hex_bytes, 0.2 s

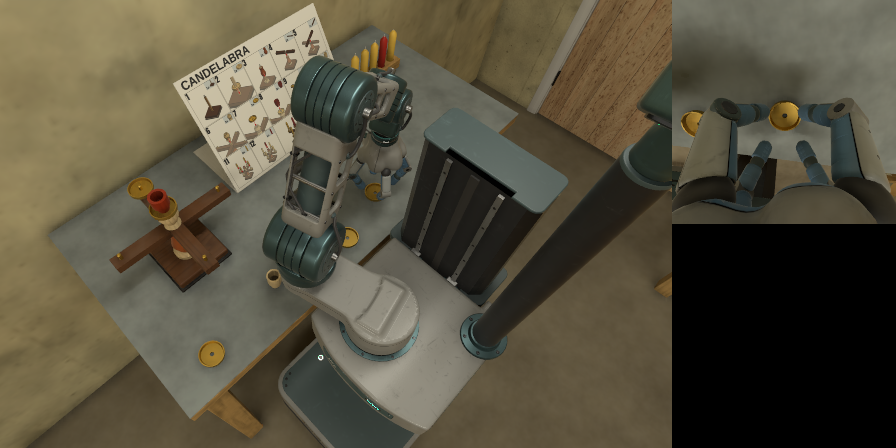R 112 882 655, 0 100 0, 99 0 17, 58, tips 0 -39 158, 38 0 157, 0 38 158, -39 0 158. Base. Camera 938, 1 86 52, 100 -1 0

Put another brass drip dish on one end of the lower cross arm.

8157FD8B6800800800A30800800800800800800800800800800800800800800800
